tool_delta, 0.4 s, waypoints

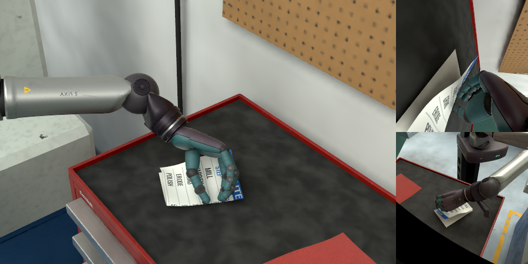R 38 703 733, 16 69 -70, 98 0 22, 15, tips 15 31 125, 21 61 125, 4 62 125, -13 63 122, -28 65 109. Camera 720, 1 60 80, 100 -1 0

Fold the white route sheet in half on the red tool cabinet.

R503499501523504493507t500497500i502507500m500504500r500503500l500504500
